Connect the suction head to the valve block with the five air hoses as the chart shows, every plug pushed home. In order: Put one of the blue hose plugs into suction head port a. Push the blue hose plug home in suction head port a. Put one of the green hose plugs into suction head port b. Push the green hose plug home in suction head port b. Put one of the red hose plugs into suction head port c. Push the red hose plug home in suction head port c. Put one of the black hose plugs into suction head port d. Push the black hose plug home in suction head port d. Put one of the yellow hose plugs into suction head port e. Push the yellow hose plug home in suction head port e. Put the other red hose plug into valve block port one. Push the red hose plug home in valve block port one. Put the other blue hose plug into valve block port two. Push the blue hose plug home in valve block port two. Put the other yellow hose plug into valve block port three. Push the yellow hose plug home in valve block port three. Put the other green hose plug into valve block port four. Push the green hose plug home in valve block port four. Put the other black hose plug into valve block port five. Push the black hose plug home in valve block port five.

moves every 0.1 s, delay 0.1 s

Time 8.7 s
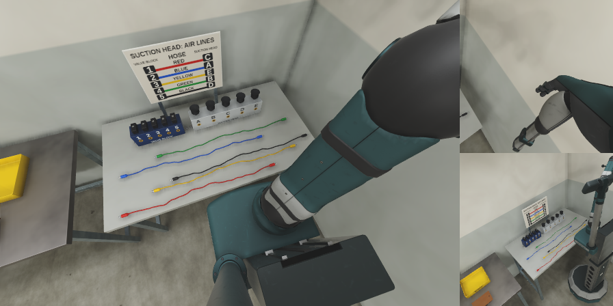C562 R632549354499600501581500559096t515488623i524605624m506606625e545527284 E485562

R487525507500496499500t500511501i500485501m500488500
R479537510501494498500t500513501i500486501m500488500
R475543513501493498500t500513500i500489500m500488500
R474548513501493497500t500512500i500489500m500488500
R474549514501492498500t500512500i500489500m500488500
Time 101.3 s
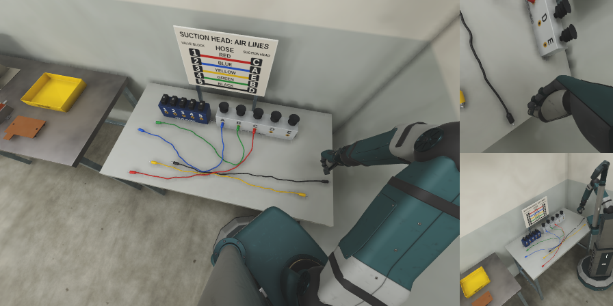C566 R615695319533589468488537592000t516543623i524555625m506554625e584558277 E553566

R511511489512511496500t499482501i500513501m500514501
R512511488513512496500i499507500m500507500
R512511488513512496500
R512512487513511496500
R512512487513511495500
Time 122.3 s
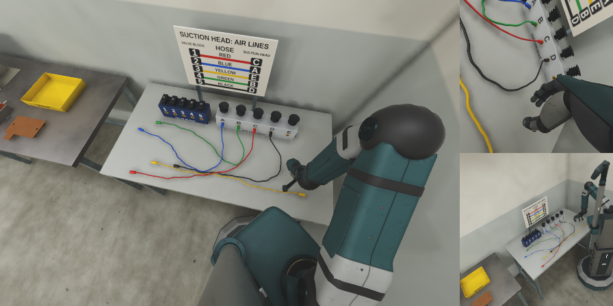C566 R577704315528596492487512598035t515522625i523572626m507572626e568561287 E553566

R521504477506517504500
R522506475506518504500
R523507475506518504500
R524508474505518503500
R524508473505517503500
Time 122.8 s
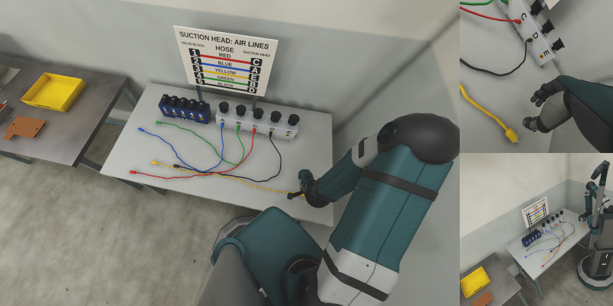C566 R587707303518598495518502598035t515522625i523572626m507572626e579566286 E553566

R523509473505517503500
R522509474505517502500
R519508478504515502500
R515506483503511501500
R509503490502506500500
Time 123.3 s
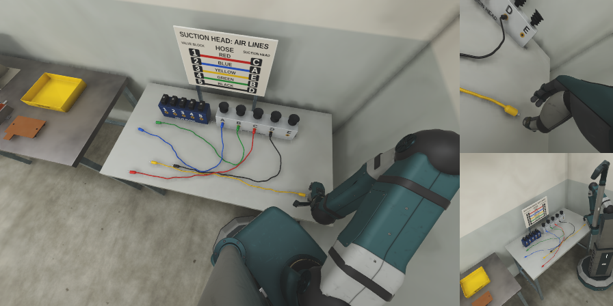C566 R597711292512599499545496589035t515522625i523572626m507572626e593574284 E553566

hold
hold
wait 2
R494507505499497501500t500501500i500499500m500499500
R487515511497495502500t500507499i500496499m500496499
R484523513497493502500t500501500i500499500m500499500
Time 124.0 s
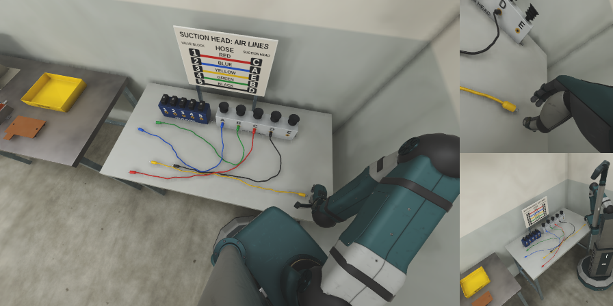C566 R598713291512599499547495588034t515522625i523572626m507572626e595576283 E553566

R486526512497494502500t500508498i500496499m500496498
R491524507t500498500i501500500m500500501
R496519503m500500501
R498514501i500501501m500501501
R499512500
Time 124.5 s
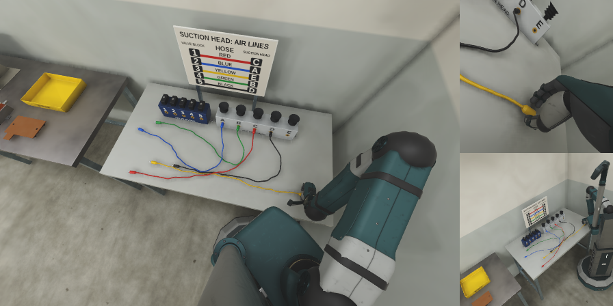C566 R593724295510599496540500592028t515526624i524569625m507569626e592586290 E553566

R500507500
hold
hold
Rt500504500i501496500m500495499
hold
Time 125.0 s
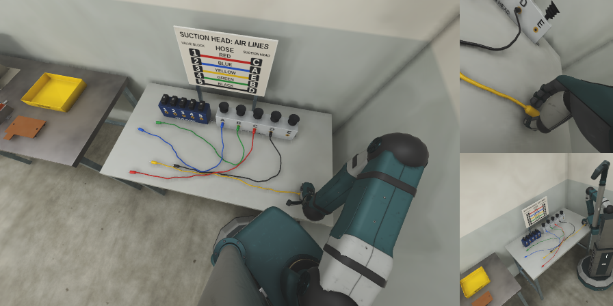C566 R592726296510599497540499591029t515524624i523567625m507569626e592589291 E553566

Rm500496500
Rt500505500
Rt502517496i499492498m499493498
Rt504533487i498484495m499485493
Rt505537483i497480493m499482491
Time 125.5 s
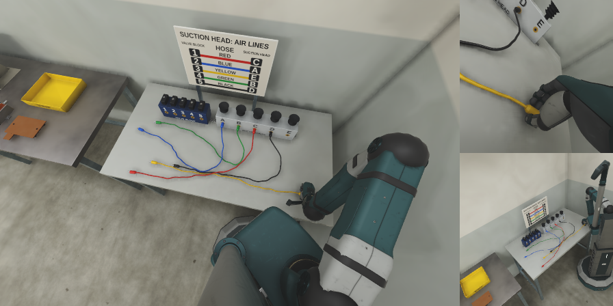C566 R593726296510599497541499591015t515534623i524564625m506562625e592589291 E553566

Rt502523490i498486496m499486493
Rt501516494i499490497m499490496
Rt500508498i499493499m500493498
Rt499502499i500497499m501497499
Rt500509497i499493499m500492497
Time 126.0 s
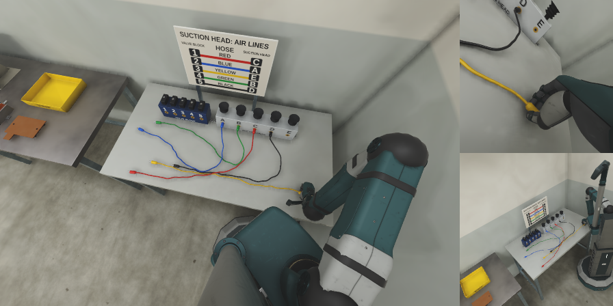C566 R592726296510599497540498591012t516535623i523562624m506561624e592589291 E553566

Rt501520492i499489497m499488495
Rt502523490i498488496m499487494
Rt502524490i498487496m499486494
Rt501524490
R500503496
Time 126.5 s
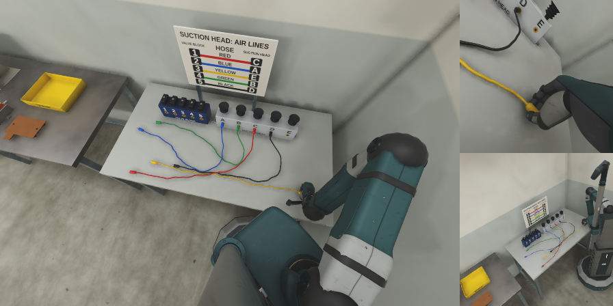C566 R592726296510599497540498591011t516535623i523561624m505560624e592589291 E553566

R500501496i499487496
R501499497
R501491498499499500500
R501478500499499500500
R501471505497496499500
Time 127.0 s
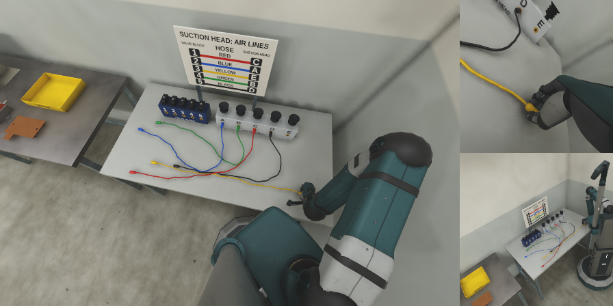C566 R592724295510599496540500592011t515535623i524561625m505560624e592587290 E553566

R501473513494490497500
R502478518491486496500
R502483521490484496500
R502485521490484496500
R501486520491484496500
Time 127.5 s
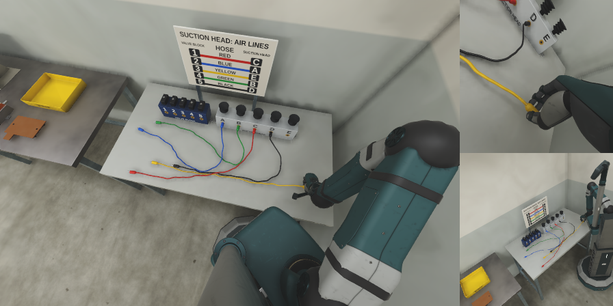C566 R594712302517598486521510597011t515535623i524561625m505560624e586570286 E553566

R501486521491484496500
R500487521491484497500
R499489521491484497500
R498491521492483497500
R496493521492483497500
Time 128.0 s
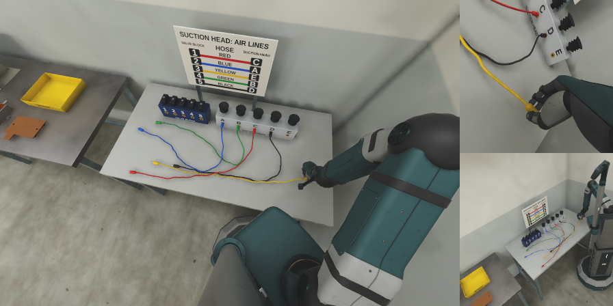C566 R594705312529593477493525596011t515535623i524561625m505560624e579561283 E553566

R495495522492483497500
R493497522493483498500
R492499522493483498500
R491501522493483498500
R489503522493483498500t500524490
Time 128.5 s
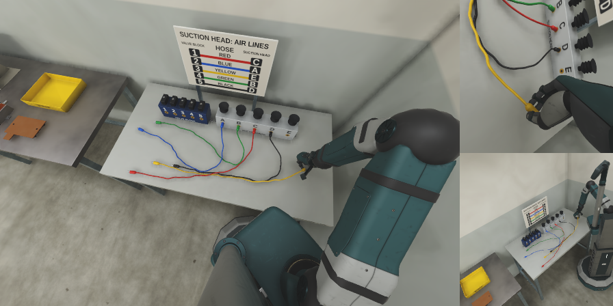C566 R592703323540588476466539586011t515535623i524561625m505560624e574561285 E553566

R488504522493482498500
R488505522494482498500
R488505523494483498500
R487506522494483499500
R487506523494482499500
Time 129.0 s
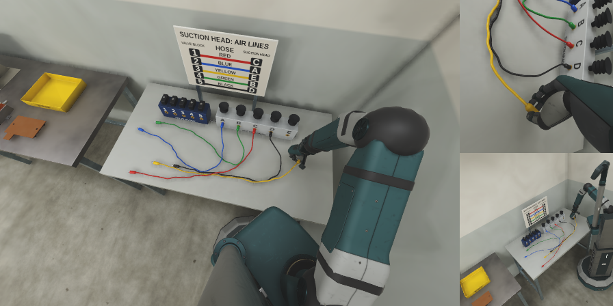C566 R587705335550584480444550566011t514535623i524560625m505560624e569567291 E553566

R487506523494482499500
R488507524494482499500
R488509525494482499500
R488511527494482499500
R489514528494483499500
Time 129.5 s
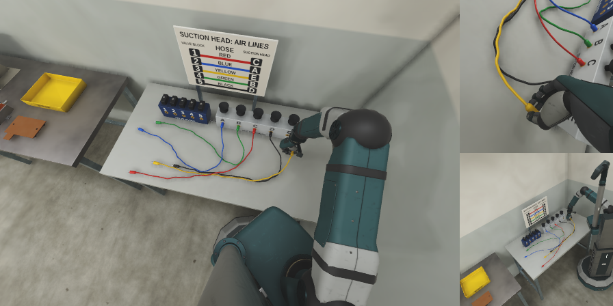C566 R581709348558581488428557539011t514535623i524560625m505560624e564576297 E553566

R490515527495485500500
R493514523496488500500
R495509515498491500500
R498504507
hold
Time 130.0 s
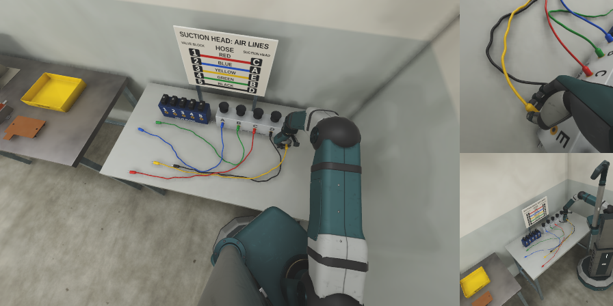C566 R577716359560580495422560518011t514535623i524560625m505560624e561590302 E553566

hold
hold
R500500500
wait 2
R502499508499499500500
R504499517
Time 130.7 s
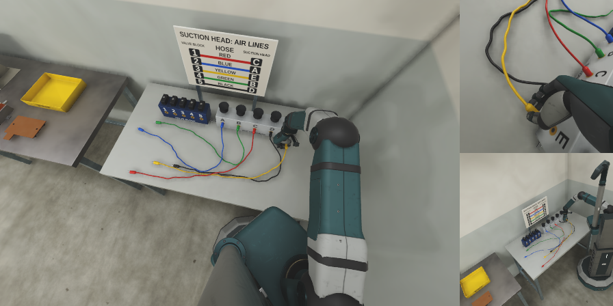C566 R577716359560580495422560518011t514535623i524560625m505560624e561590302 E553566

R504499521
R504499519
R503499515500499500500
R503500510
R502501507500500500500
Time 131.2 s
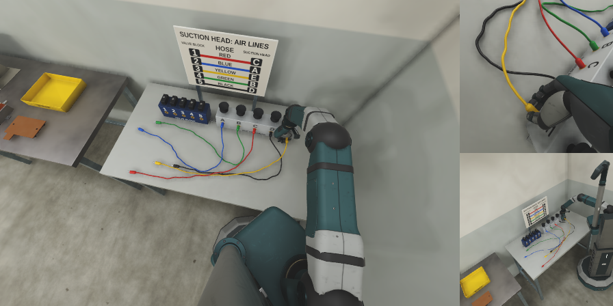C566 R579715369560580495422560516011t514535623i524560625m505560625e561598304 E553566

R502500507
hold
hold
R500499501
hold
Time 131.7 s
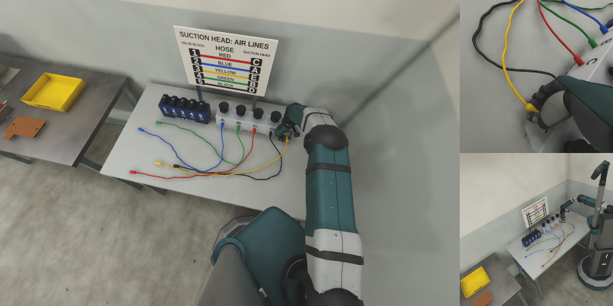C566 R580715370560580495422560516011t514535623i524560625m505560625e562601304 E553566

hold
R501499503
R501499504t501523490i497487495m500486493
R501499506
R501499507
hold
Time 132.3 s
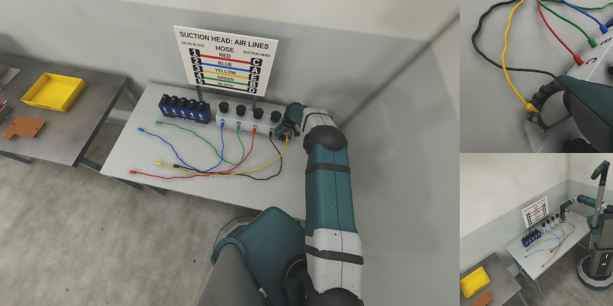C566 R580715371560580494422560516011t515535623i523560625m506560625e562602304 E553566

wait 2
Rt500514495i499492497m500491496
R501499502t500502499i500499499m500498499
R501499501t500498500i500502500m500502500
R501499500t500496500i500504500m500504500
R500499499
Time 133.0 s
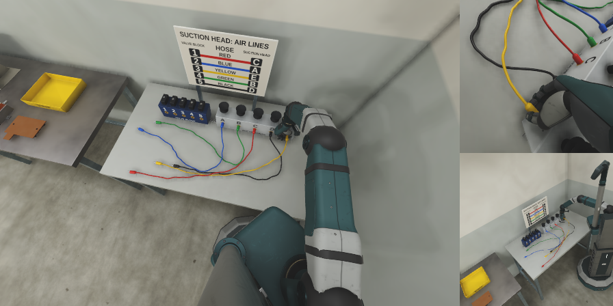C566 R580715372560580495422560516014t516533623i523562625m506562625e562602304 E553566

R500500497500499500500
R499501493500492500500
R499502489501485499500
R498502487501481499500
R498502486501481498500t500499500i500499500
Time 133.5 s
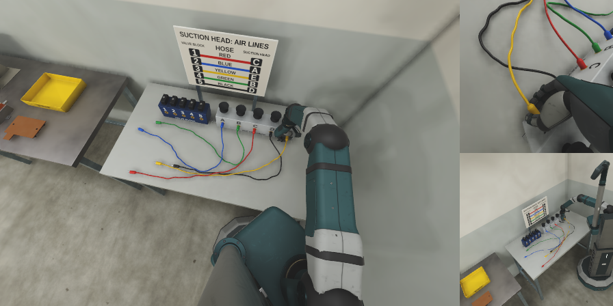C566 R580716370561579502421561509020t515530623i523565625m506565625e561599304 E553566

R499502488501481498500t500498501i501500500m500501500
R499502489501481498500
R500502491501481498500t500498501
R500501493501482498500i500501501
R500501495501489499500
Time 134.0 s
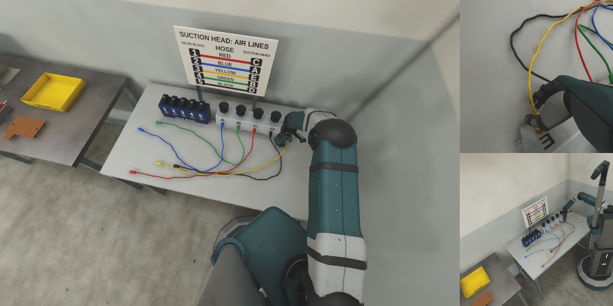C566 R579717365559577524424563483022t515528624i524565625m506566625e561592303 E553566

R500500498m500501500
R500499500500499500500
hold
R500500500
Rt500504500i500494499m500496500
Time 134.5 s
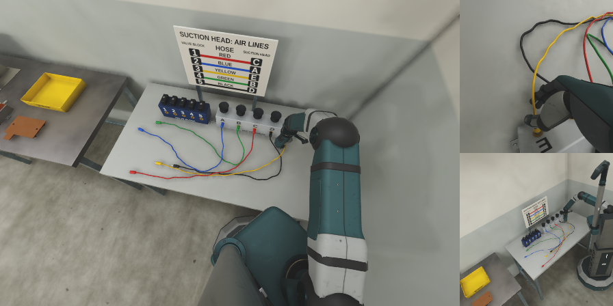C566 R579717364557576531427564476024t515528624i524566626m506566625e561590302 E553566

R499500500
R498500501t500504500i500495500m500496500
Rt500504500i500496500m500496500
Ri500496500m500496500
Rt500504500i500495500m500496500
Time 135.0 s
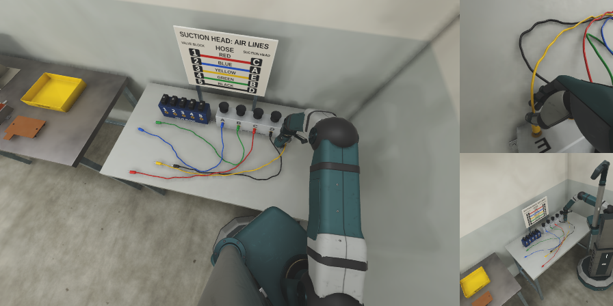C566 R578717364557576531427564476013t515533624i524560625m506561625e561590302 E553566

Rt500504500i500495500m500496500
Rt500504500i500494500m500496500
Rt500504500i500493499m500496500
Rt500506500i499492499m500496500
Ri499497499m500496500
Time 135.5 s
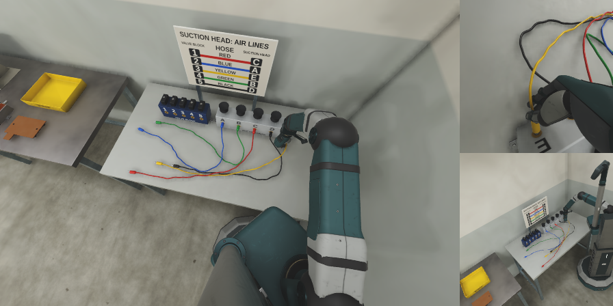C566 R578717364557576531427564476005t515535625i525555626m506555625e560590302 E553566

Rt500508499m500495500
Rt500503499m500495500
R501500501m500495500
R502500502t500513496i498492497m500496497
R502499506t502532487i496484494m499488492
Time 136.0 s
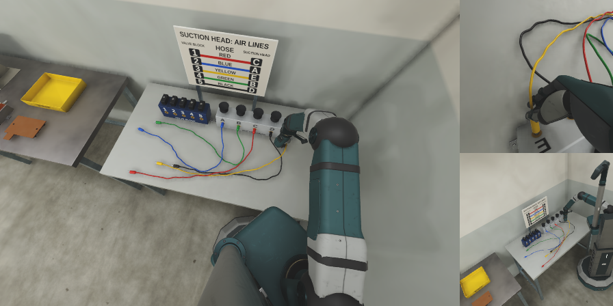C566 R578717364557576531427564476003t516535626i524556626m506551626e561590302 E553566

R503499509t505546475i494477489m498481487
R503499511t506548469i493475487m496477484
R504499512m495476485
R504499512t505543471
R505498513501500500500
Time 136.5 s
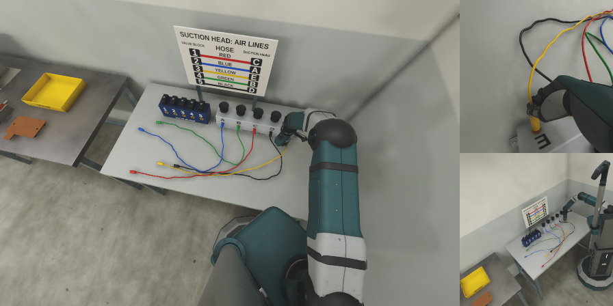C565 R579717367557577530427564475000t518543624i525552625m507552625e561592303 E553566

R505498511501501500500
R506497510i493477488
R506496510
R506496510
R504498510
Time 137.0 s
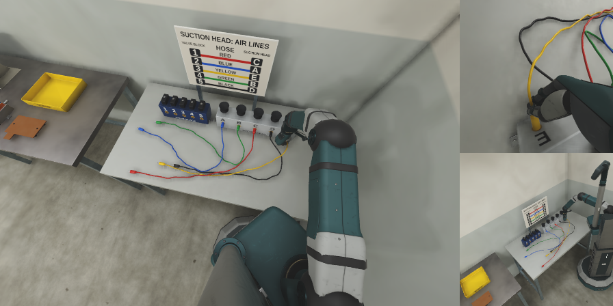C566 R580716368557577529427563475000t518544624i524552625m506553625e562593303 E553566

R502499510
R501499506
R502499502
R502499502
hold
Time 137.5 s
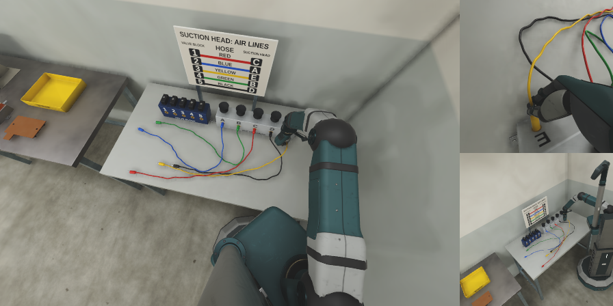C566 R579717367557577530427564476000t518543624i524552625m506552625e561592303 E553566

hold
R502499502t504538476i494480490m498481488
Rt500517490i498495496m499495495
R502499501500500500500t498489499i500513500m500513499
R502499500t497479501i500518501m500518501
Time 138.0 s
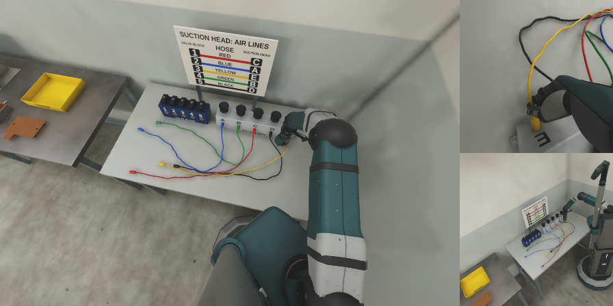C566 R579717367557576530427564476000t518543623i524553625m506554624e561592303 E553566

R500499499t497475502i499520501m501519502
R498498496t498483501m500510501
R492492489501503500500t499495500i500503500m500503500
R487486482503506501500
R484481478504512501500t500502500m500499500
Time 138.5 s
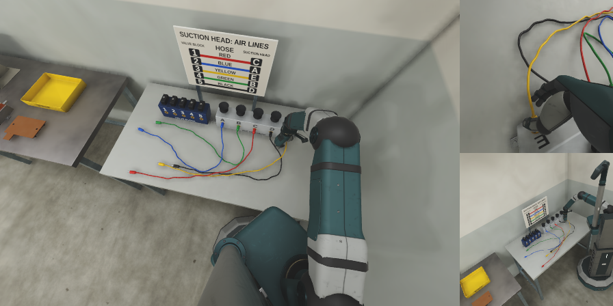C566 R578714364557576530426564479037t515521624i524573626m506572625e560589302 E553566

R486482478505516502500i500499500
R490484481505518503500
R494487482505519503500
R495489483505519503500
R496490484505519504500
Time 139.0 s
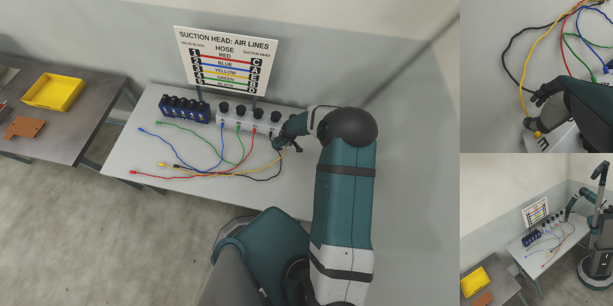C566 R572706353562576519422562507034t515522624i524572626m506571625e557575297 E553566

R499491484505519504500
R501491484506519504500
R503492485506518504500
R505494486506518504500
R507495486506518504500
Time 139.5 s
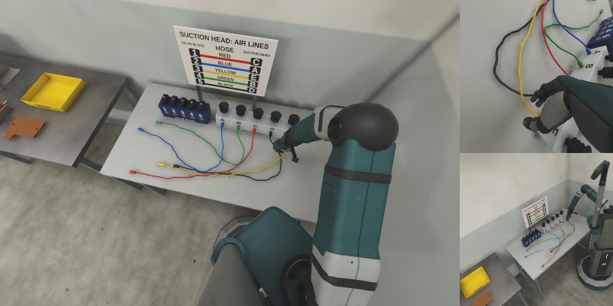C566 R572702345561579507425554539034t515522624i524572626m506571625e558566293 E553566

R508495486507518504500
R510496486507518504500
R511497486507518505500
R511497486507518505500
R511497486507518505500
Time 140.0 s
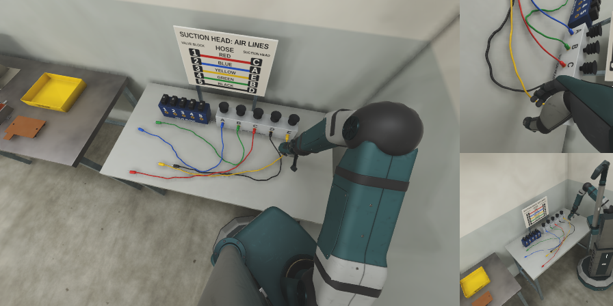C566 R577700338555584498439542567034t515522624i524572626m506571625e561562289 E553566

R511497486507517505500
R511497486507517505500
R511497487507517505500
R511496487508517506500
R512497486508517506500
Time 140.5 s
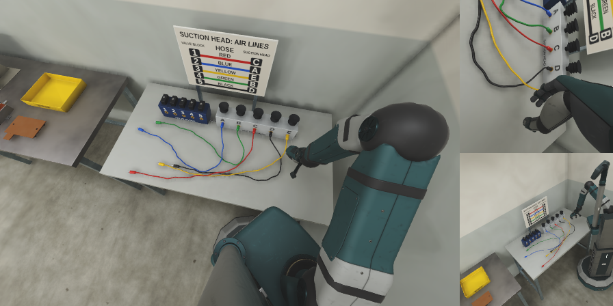C566 R581699331545589493460527588034t515522624i524572626m506571625e565559286 E553566

R512497485508517506500
R512497485508517506500
R511497486508517506500
R511497486508517506500
R512497486508517506500
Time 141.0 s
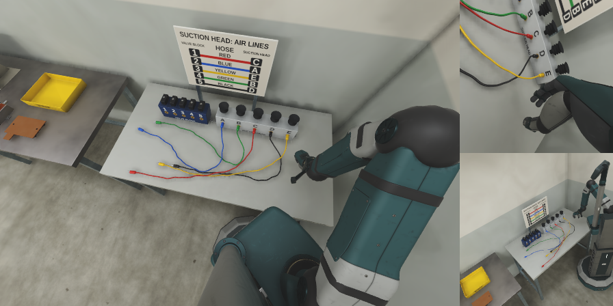C566 R586697324533594495487510599034t515522624i524572626m506571625e570557283 E553566

R512497485509516506500
R511497485509516506500
R511497485509516506500
R512497485509516506500
R512498485509516507500
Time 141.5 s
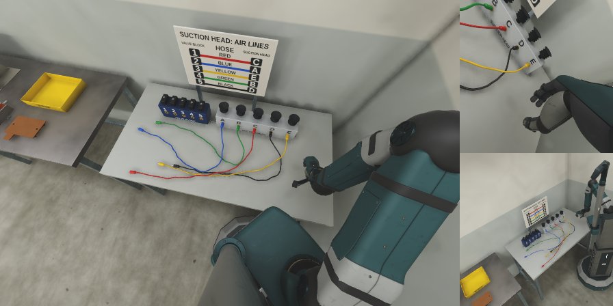C566 R591696316522598502516494598034t515522624i524572626m506571625e576557281 E553566

R511498485510516507500
R511498485510516506500
R510498485510515506500
R509498487508512505500
R507498490506509504500
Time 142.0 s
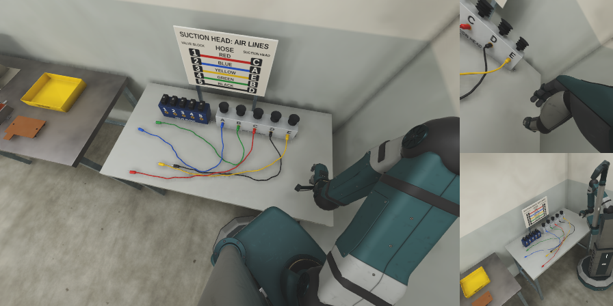C566 R596694310512598514544482588034t515522624i524572626m506571625e582559280 E553566

R505499494504505502500
R502500498
R501501500500500500500
hold
hold
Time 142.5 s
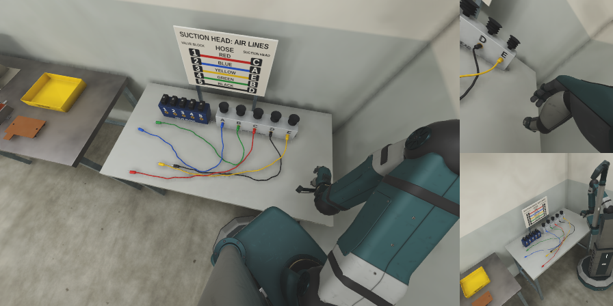C566 R597694308511598518550479584034t515522624i524572626m506571625e585561280 E553566

hold
B496500495
B488500485
R499499499 B479501472
R499498498 B470501459
B462502449
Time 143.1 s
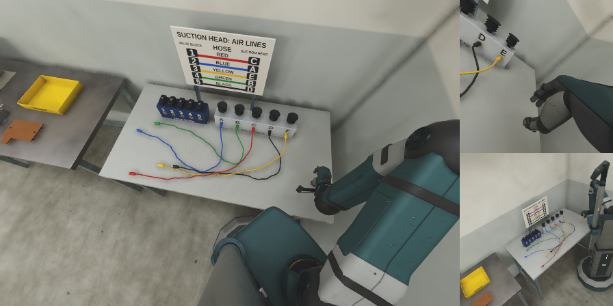C566 R597694308511598518550479584034t515522624i524572626m506571625e584561279 E553566

R500500499 B455503441
R500500499 B449503433
B444504427
B439505421
B436505418
